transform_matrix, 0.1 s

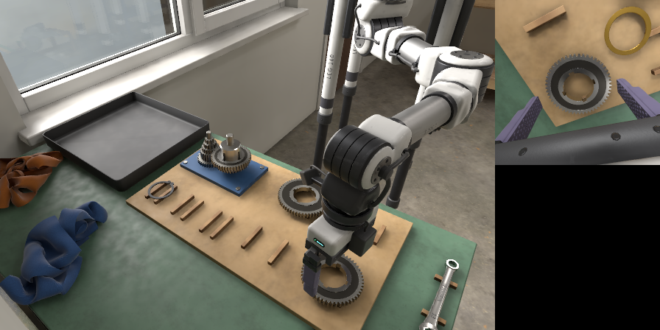R 877 137 63, 0 0 -100, -96 27 0, 110. Camera 1232 205 545, -66 -43 -62, -53 85 -3
matrix: -0.274 -0.962 -0.004 0.877 -0.962 0.274 0.001 0.137 0.000 0.004 -1.000 0.063; gripper: 0.110

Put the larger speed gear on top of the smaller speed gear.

matrix: -0.283 -0.959 0.004 0.876 -0.959 0.283 0.000 0.137 -0.001 -0.004 -1.000 0.055
